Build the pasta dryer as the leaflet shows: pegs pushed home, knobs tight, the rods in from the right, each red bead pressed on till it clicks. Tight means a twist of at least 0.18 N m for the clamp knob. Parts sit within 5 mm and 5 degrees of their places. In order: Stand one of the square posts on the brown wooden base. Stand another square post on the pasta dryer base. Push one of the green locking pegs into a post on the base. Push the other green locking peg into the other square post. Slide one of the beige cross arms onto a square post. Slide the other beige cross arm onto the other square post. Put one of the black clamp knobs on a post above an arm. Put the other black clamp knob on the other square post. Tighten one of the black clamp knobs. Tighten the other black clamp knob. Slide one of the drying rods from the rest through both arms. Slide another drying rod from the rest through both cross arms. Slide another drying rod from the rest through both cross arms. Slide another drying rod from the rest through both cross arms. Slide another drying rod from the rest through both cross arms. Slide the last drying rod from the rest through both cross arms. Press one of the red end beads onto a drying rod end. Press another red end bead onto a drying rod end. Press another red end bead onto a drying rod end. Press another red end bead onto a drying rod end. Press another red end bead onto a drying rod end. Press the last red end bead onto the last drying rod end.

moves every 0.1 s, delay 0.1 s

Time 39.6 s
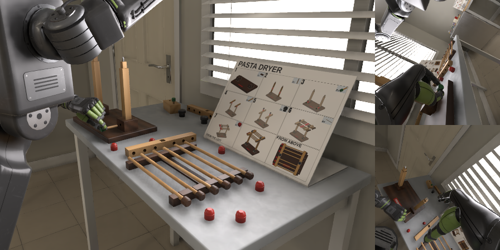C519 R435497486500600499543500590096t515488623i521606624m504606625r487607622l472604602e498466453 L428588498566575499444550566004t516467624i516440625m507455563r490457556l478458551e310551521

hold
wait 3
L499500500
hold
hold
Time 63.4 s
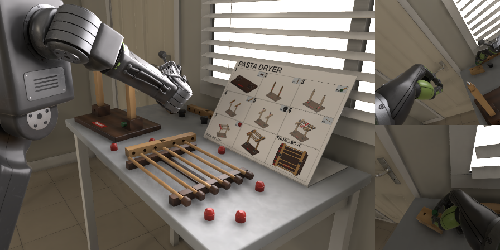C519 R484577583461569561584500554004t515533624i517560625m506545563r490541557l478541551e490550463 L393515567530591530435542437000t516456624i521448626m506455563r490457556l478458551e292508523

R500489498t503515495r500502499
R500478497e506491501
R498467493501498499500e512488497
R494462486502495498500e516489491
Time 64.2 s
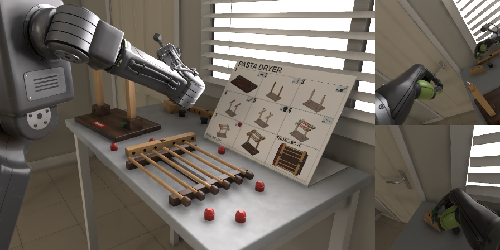C519 R478555571457569558574491566004t516533624i517560625m506545563r490543556l478541551e503544452 L393515567530591530435542437000t516456624i521448626m506455563r490457556l478458551e292508523

R481465462506484494500
R482465462505484494500
R481464462505484494500
R480464463506484493500
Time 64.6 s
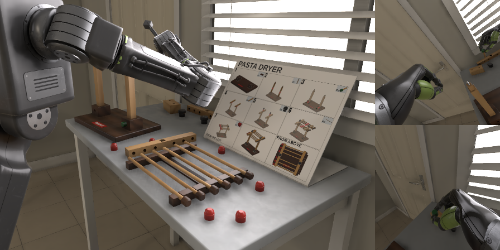C519 R470541554451569553556478580004t516533624i517560625m506545563r490543556l478541551e511538440 L393515567530591530435542437000t516456624i521448626m506455563r490457556l478458551e292508523

R475467464507484489500
R470471467508486485500
R464479475509489481500e503489502
R460489484511493477500 L500499499
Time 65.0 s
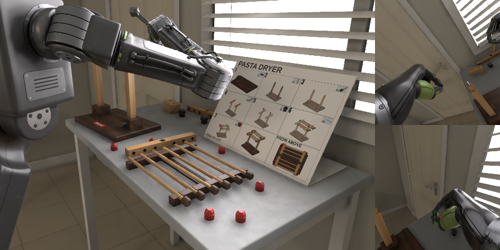C519 R459528539453572551533461586004t516533624i517560625m506545563r490543556l478541551e515532436 L393515567530591530435542437000t516456624i521448626m506455563r490457556l478458551e292508523

R458500493511497475500
R459508500511500475500
R459514504512502475500
R458519504511502475500
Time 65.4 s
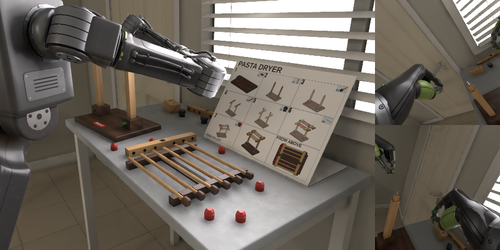C519 R442530538480576562510438578004t516533624i517560625m506545563r490543556l478541551e507538450 L393515567530591530435542437000t516456624i521448626m506455563r490457556l478458551e292508524

R457525502510501475500e469519533
R457530501508499476500
R458535499506497479500
R461538498503496482500
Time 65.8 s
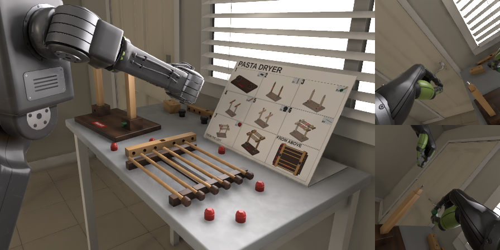C519 R424542540506569572486429569004t516533624i517560625m506545563r490543556l478541551e493547462 L393515567530591530435542437000t516456624i521448626m506455563r490457556l478458551e292508523

R464540496501495485500e475515513
R466541495499495487500e477513510
R467543495499494487500e476513508
R466542495499494487500e475513508
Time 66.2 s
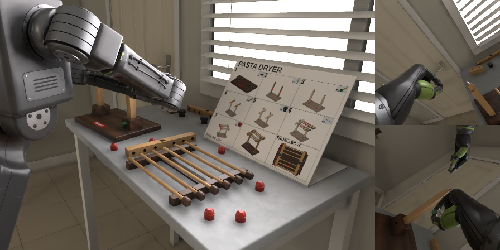C519 R408559538516565574466434566004t516533624i517560625m506545563r490543556l478541551e482554466 L393515567530591530435542437000t516456624i521448626m506455563r490457556l478458551e292508524

R466542495498494488500e473513508
R467541495498494488500e472512507
R469540496498495488500e472510506
R474536498499495489500e475508505
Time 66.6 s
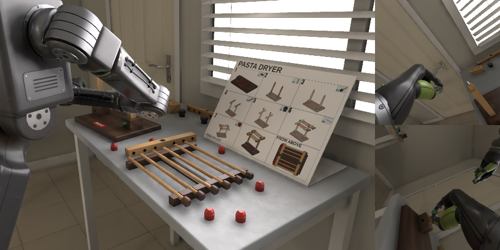C519 R394578537522563574448443564004t516533624i517560625m506545563r490543556l478541551e470559469 L393515567530591530435542437000t516456624i521448626m506455563r490457556l478458551e292508524

R489524504499496493500e488502504
R504512509499498497500
R507503507
hold
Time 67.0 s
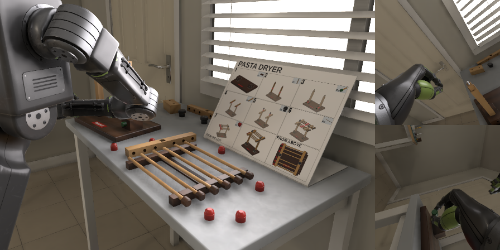C519 R390588540525562575440449562004t516533624i517560625m506545563r490543556l478541551e468559470 L393515567530591530435542437000t516456624i521448626m506455563r490457556l478458551e292508524

R501498499
hold
hold
hold
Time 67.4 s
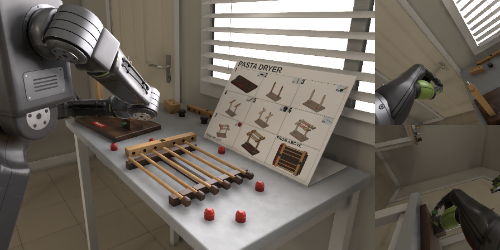C519 R391588540525562574440449562004t516533624i517560625m506545563r490543556l478541551e468559470 L393515567530591530435542437000t516456624i521448626m506455563r490457556l478458551e292508524

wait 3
R500499498
hold
hold
R501498498
hold
R501499499
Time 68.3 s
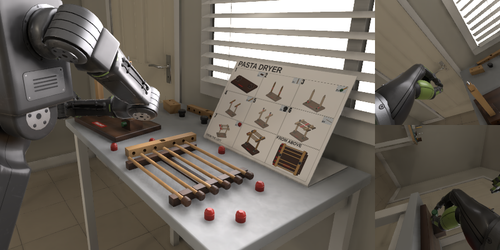C519 R391587540525562574440449562004t516533624i517560625m506545563r490543556l478541551e468559470 L393515567530591530435542437000t516456624i521448626m506455563r490457556l478458551e292508524

R504499502
R507499504
R507499504
R506499504
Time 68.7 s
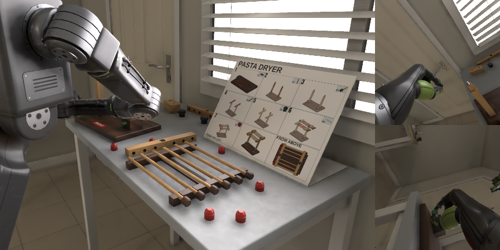C519 R393588541525562574440449562004t516533624i517560625m506545563r490543556l478541551e470559470 L393515567530591530435542437000t516456624i521448626m506455563r490457556l478458551e292508524

R506499504
R506499503
R505499503
R504499503
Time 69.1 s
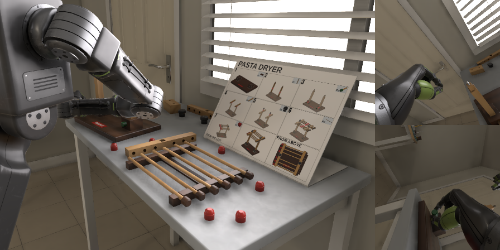C519 R395588543525562574440449562004t516533624i517560625m506545563r490543556l478541551e471558470 L393515567530591530435542437000t516456624i521448626m506455563r490457556l478458551e292508524

R503498502
hold
hold
hold
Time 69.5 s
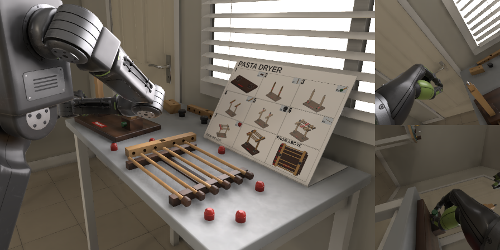C519 R396587544525562574440449562004t516533624i517560625m506545563r490543556l478541551e472558470 L393515567530591530435542437000t516456624i521448626m506455563r490457556l478458551e292508524

R505499502
R509499507e504494503
R513499511e506492504
R514500512
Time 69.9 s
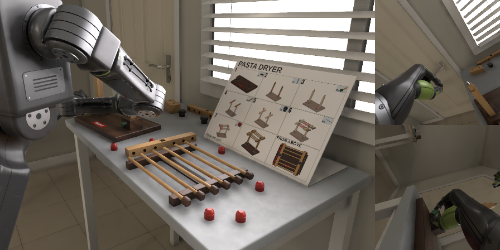C519 R398588547525562574440449562004t517533624i517560625m506545563r490543556l478541551e474556471 L393515567530591530435542437000t516456624i521448626m506455563r490457556l478458551e292508524

R512499510
R509498507
R505498503
hold
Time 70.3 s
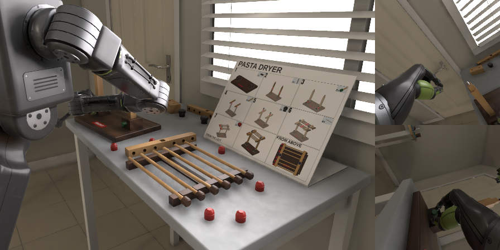C519 R402588551524562574440449562004t517533624i517560625m506545563r490543556l478541551e476554471 L393515567530591530435542437000t516456624i521448626m506455563r490457556l478458551e292508524

hold
hold
R501499500t501511497i501489496
R500499499t500504499i500496499
Rt500499500i500501500
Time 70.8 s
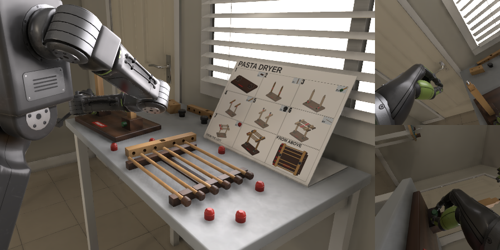C519 R402588551525562574440449562005t517533624i517560625m506545563r490543556l478541551e475555471 L393515567530591530435542437000t516456624i521448626m506455563r490457556l478458551e292508524

R499498497t500497500i500503500
R496499494t500495500i500505500
R492500491t499492500i499509500m500498503r500498504l500500503
R490500491t499494500m500499506l500499503
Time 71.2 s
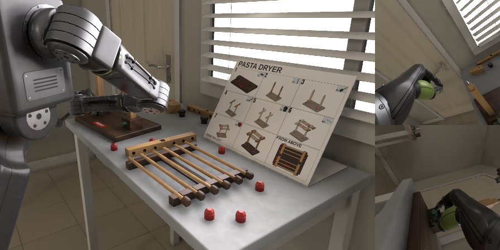C519 R401588550525562574440449562011t517528624i516564625m506545563r490543556l478541551e474556470 L393515567530591530435542437000t516456624i521448626m506455563r490457556l478458551e292508524

R491500492t499497500i499504500m500500506r500498507l501498506
R495500494t499499500m500500506r500500504l500499503
Rm500500506r500500504l500500503
Rm500499504l500500502
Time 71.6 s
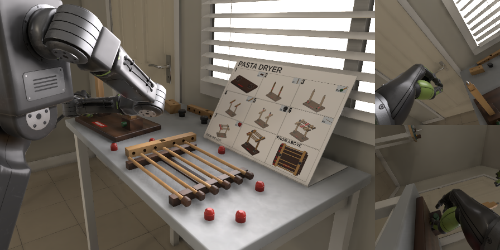C519 R398588547525562574440449562018t516523624i515570625m506544571r490541563l478540556e473557470 L393515567530591530435542437000t516456624i521448626m506455563r490457556l478458551e292508524

Rm500500502r500500502
Rr500500502
Rl501500501
Rt500504500i500495500m500500501r500499501l501499501
hold
